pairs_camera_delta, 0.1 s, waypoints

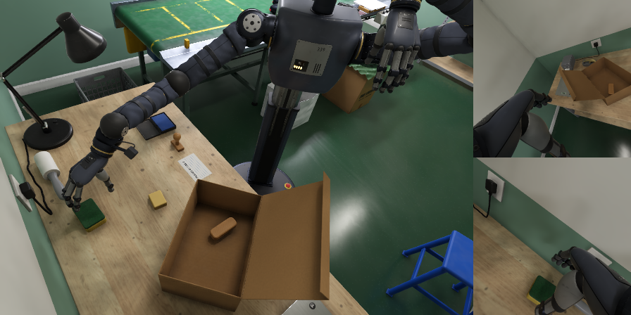R -414 116 810, -12 79 61, -63 41 -66, 90, tips 15 -6 124, 20 99 126, 4 99 126, -12 99 122, -27 96 106. L 330 -206 674, -13 65 75, 12 -74 66, 96, tips 15 12 123, 21 -106 124, 4 -106 125, -13 -107 122, -28 -104 102. Camera 870, 13 -65 -75

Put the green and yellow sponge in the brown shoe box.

R: position x=-45 y=+25 z=+32 rotation rx=-1.1 ry=+3.6 rz=+3.5 grip=+1 thumb thumb_x=+0 thumb_y=-1 thumb_z=+0 index index_x=+0 index_y=-1 index_z=+0 middle middle_x=+0 middle_y=+0 middle_z=+0 ring ring_x=+0 ring_y=+0 ring_z=+0 little little_x=+0 little_y=+2 little_z=-1 | L: position x=+0 y=+0 z=+0
